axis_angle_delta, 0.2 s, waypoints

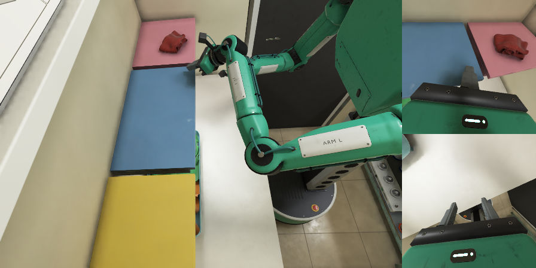R 446 -184 200, 0 2 -100, -33 -94 -2, 60. L 656 -182 438, 77 -30 -56, -36 -93 -1, 0. Base. Camera 580 471 1027, 6 -50 -86, -100 2 -8

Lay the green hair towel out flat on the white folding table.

right position: 0.0 0.6 0.1; rotation: -0.97 -0.17 0.14 0.2
left position: 0.0 0.7 0.1; rotation: -1.00 -0.06 0.05 0.3; gripper: 0.0
base: 0.0 0.1 0.0
